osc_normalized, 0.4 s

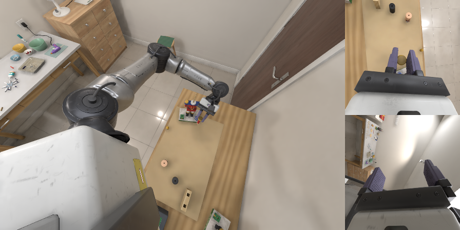R -157 -241 1080, -85 49 -20, -41 -35 84, 94. L 410 213 322, -59 -39 -70, -54 84 -1, 23. Base. Head 69 67. Camera 181 54 906, 14 36 -92, 93 -36 0

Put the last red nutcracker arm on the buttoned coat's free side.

[0.000, 0.000, 0.000, 0.000, 0.000, 0.000, -1.00, 0.323, 0.457, 0.111, 0.004, -0.005, -0.157, 0.59, 0.000, 0.000, 0.000, 0.000, 0.000]
